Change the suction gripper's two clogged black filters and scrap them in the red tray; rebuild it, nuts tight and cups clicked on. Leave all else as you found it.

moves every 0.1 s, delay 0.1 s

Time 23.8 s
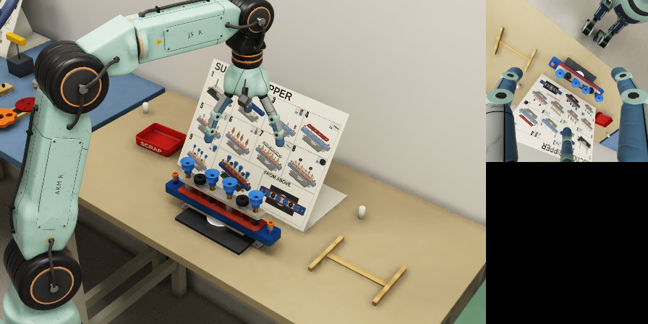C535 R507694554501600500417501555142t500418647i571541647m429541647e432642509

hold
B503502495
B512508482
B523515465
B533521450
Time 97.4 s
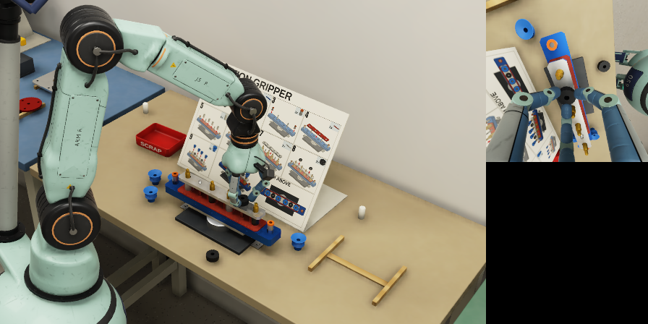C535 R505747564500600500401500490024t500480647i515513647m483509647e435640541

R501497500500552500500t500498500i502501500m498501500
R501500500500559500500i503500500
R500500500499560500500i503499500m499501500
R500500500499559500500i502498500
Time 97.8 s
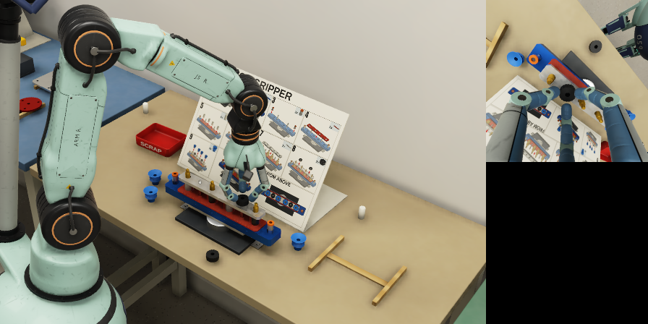C535 R506745564500600500415500553026t500478646i517513647m482510646e434640541

R500500500500559500500m500501500
R500500500500559500500
R500500500500559500500
R500500500500560501500
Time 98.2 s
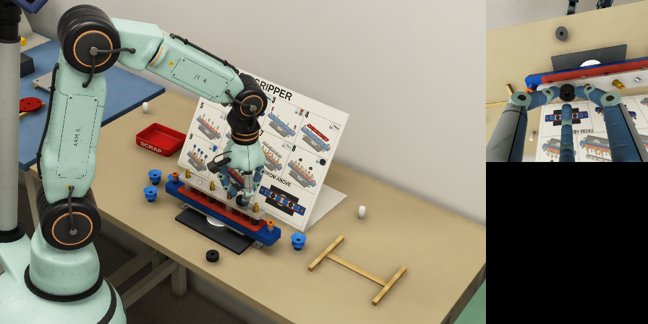C535 R506745564500600500488500599027t500479646i519511647m481511646e434640541

R500500500499560501500
R500500500499560500500
R500500500500560500500
R500500500500560500500
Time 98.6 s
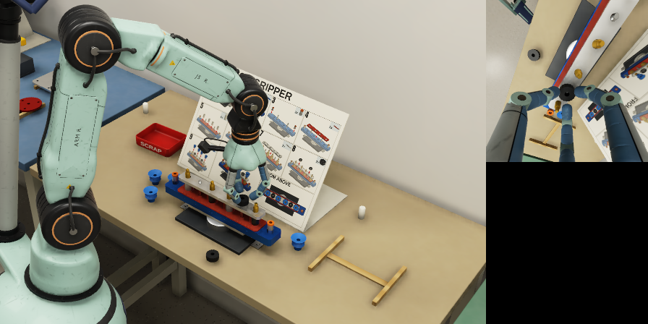C535 R506745564500600500570500571027t500479646i519511647m482511646e434640541

R500500500499560500500
R500500500499560500500
R500500500500560500500t500501500i498498499m502499499
R500500500500560500500t500511496i486491493m514492493
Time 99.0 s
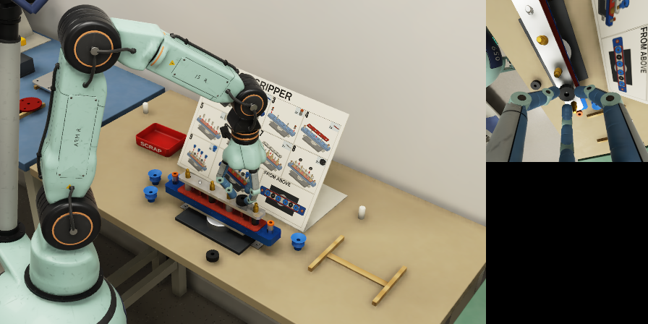C535 R506745564500600500599500489027t500479646i519511647m482511646e434640541

R500500500500559500500t500502500i497498499m503498499
R500500500500560500500t500513494i484491491m515491492
R500500500499559500500t500500501i500501501m499501501
R500500500499560500500t500509496i489494494m510494494
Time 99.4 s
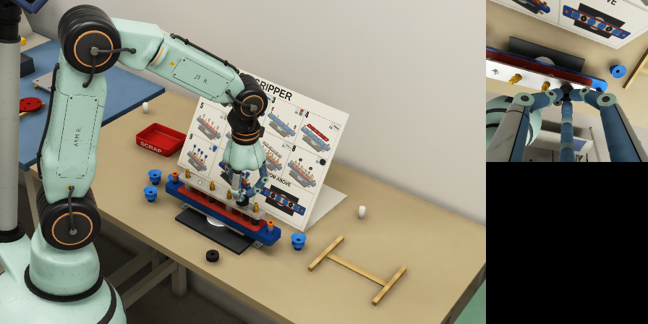C535 R506745564500600500553500415010t500485644i511506643m490506643e434640541

R500500500500560500500t500492504i509506506m491505506
R500500500500560500500i509505505
R500501500499560500500
R500502500499560500500
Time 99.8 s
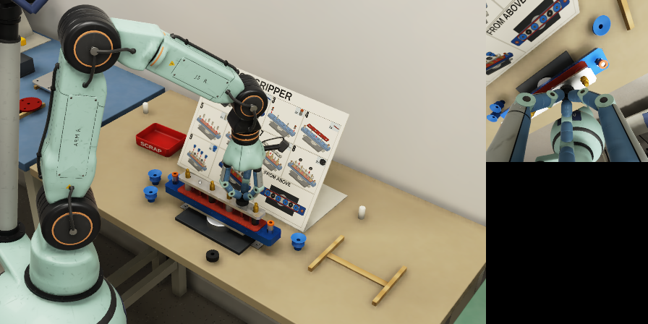C535 R506745564500600500467500406013t500484645i512507645m488506645e434640541

R500504500500550500500
R500507500500527500500
R500508500500499500500m496500501
R501507500500469500500m495500502
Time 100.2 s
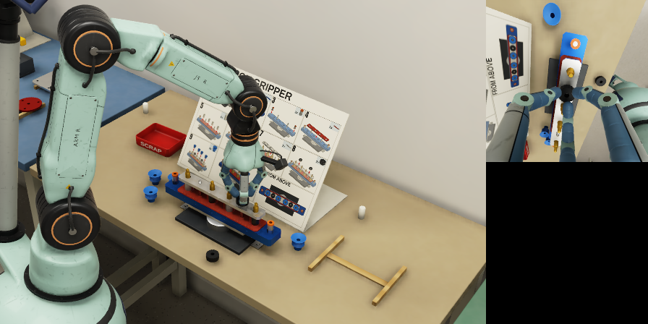C535 R506746564500600501414500448019t500481647i516509647m487509645e434640541

R502507500500448500500m494501503
R501506500500440499500m494502504
R501506500500438499500m493502504
R501506500500438499500m493502505
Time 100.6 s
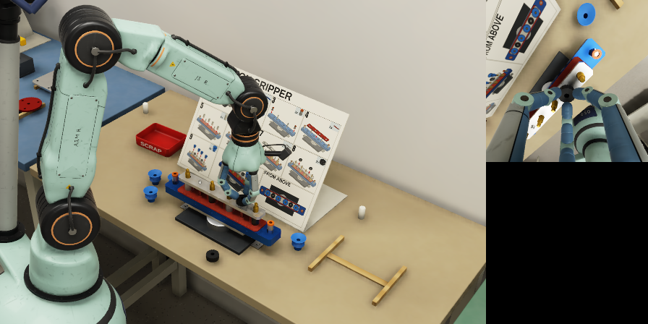C535 R506746564500600500461500408019t500481647i515510646m486508644e434640541

R501506501501439500500t500501500i502498500m492503505
R500506501501440500500m492504506
R500505500501440500500i501499500m496503503
R499504499500438500500
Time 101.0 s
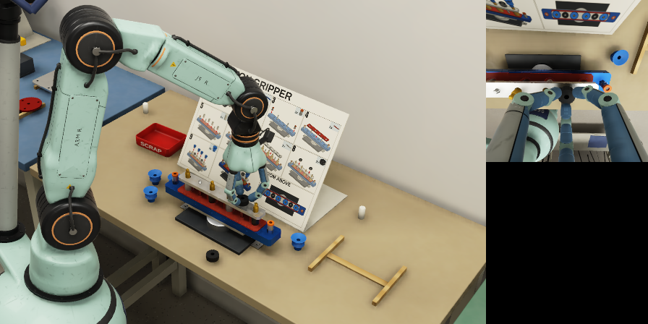C535 R506746565500600500549500413024t500482646i517509646m479510648e435640541

R500503498500438500500i499500500m504499498
R500503498500439500500m505498498
R501503499500440500500t500500501
R501503499501439500500i498501500m504499498
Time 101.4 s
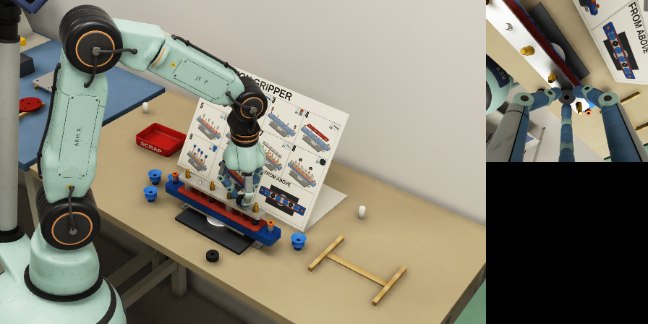C535 R506746565500600500599500484024t500482646i517509647m481510648e435640541

R501504499501439500500
R501504499500438499500m504498498
R501503500500438499500i497501500m504498498
R501503500501438500500m504497498
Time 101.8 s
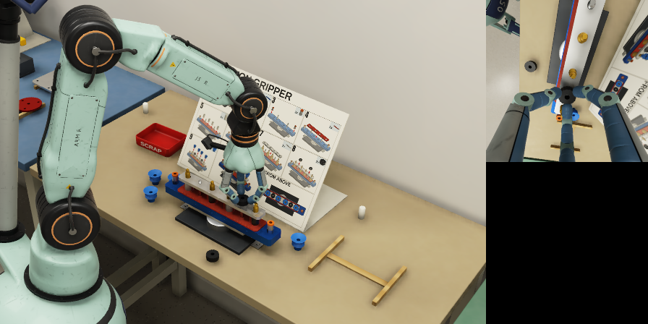C535 R505746564500600500574500567023t500482647i518509647m482511648e435640541

R502504500501439500500m505497497
R502504500501439499500i497500499
R501503501501439499500i496500499m505497498
R501504501500439500500i496500498m505497498
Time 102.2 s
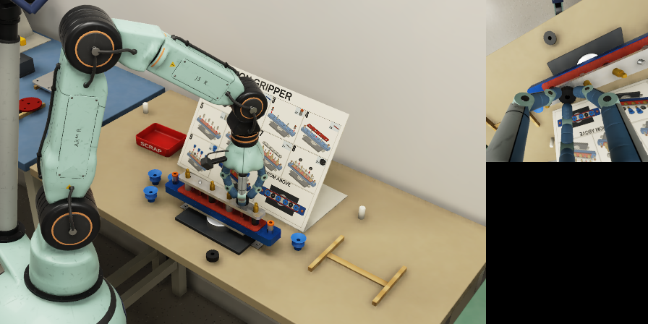C535 R506746564500600500494500600023t500482647i518510648m483510647e435640541

R501504501500438500500
R500503501501439500500i496499498m506497498
R499502500501439500500i495497498
R500502499500438500500
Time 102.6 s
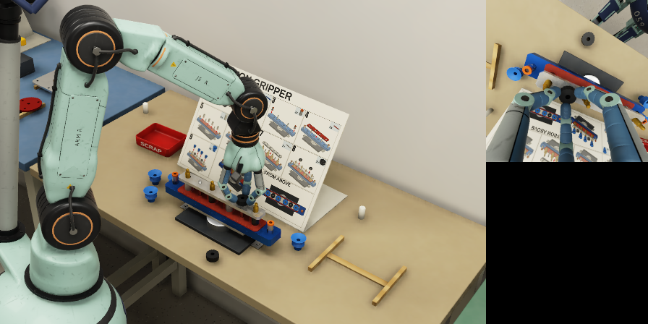C535 R506747565500600500418500557024t500480648i517512647m483507646e435640541

R500502499500448500500t500502499i495496499m507501499
R500502499500472500500
R500502499500491500500i495494498
Rt500503499m508501498
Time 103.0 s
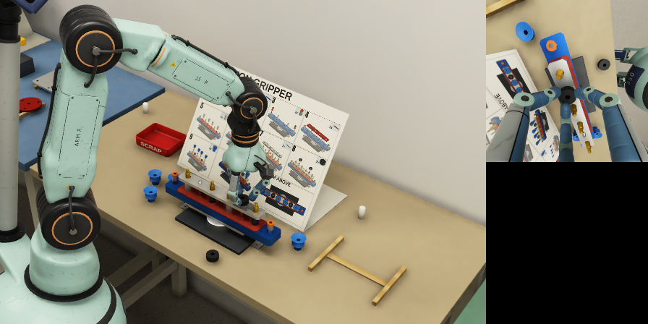C535 R506747565500600500400500492024t500480647i516512647m482507647e435640541

Rt500503498m508502498
Ri495494498m509502498
R500501499t500499498i498495498m505504498
R500497499i499495497m505504498
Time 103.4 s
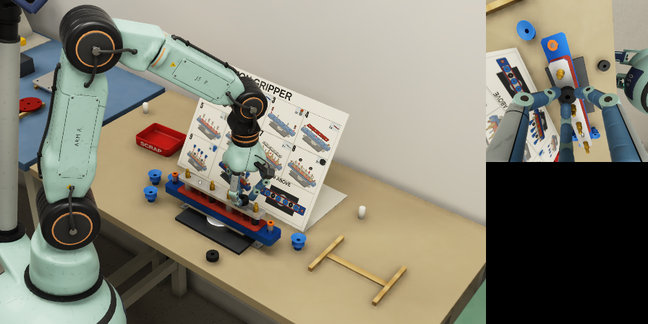C535 R506747565500600500400500491023t500480647i517511647m483508647e435640541

R500494499500508500500t500499499m504504498
R500496500500531500500t500499500m503503499
R500499500500551500500t500499501i502502501m497500501
R500500500499559500500t500499501i503504502m495499501
